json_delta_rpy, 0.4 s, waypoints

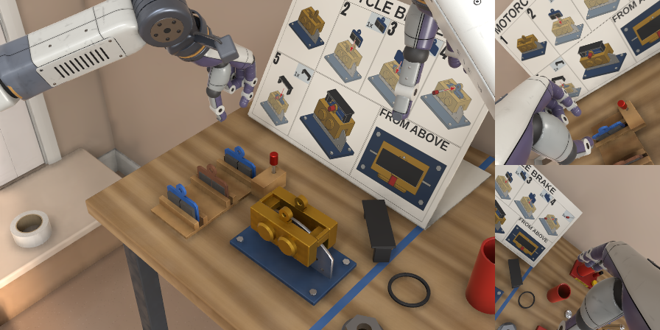R 622 -66 1229, 0 0 -100, 100 0 0, 96, tips 15 -12 123, 21 106 124, 4 106 125, -13 107 122, -28 104 102. L 675 272 1017, 0 0 -100, -100 3 0, 19, tips 15 -23 124, 15 -71 125, 6 -43 74, -10 -40 66, -22 -39 60. Camera 131 -275 1554, 55 52 -65, 68 -74 -2

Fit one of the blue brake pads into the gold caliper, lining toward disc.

{"right": {"position": {"x": -0.1, "y": 0.1, "z": 0.1}}, "left": {"position": {"x": 15.0, "y": 1.0, "z": -46.0}, "rotation": {"roll": 0.0, "pitch": -0.6, "yaw": -0.5}, "grip": 0.21, "thumb": {"thumb_x": 0.1, "thumb_y": 0.7, "thumb_z": 0.2}, "index": {"index_x": 0.4, "index_y": -0.5, "index_z": 0.2}, "middle": {"middle_x": -0.1, "middle_y": 0.0, "middle_z": 0.1}, "ring": {"ring_x": 0.0, "ring_y": 0.0, "ring_z": -0.3}, "little": {"little_x": 0.2, "little_y": 0.0, "little_z": 0.1}}}
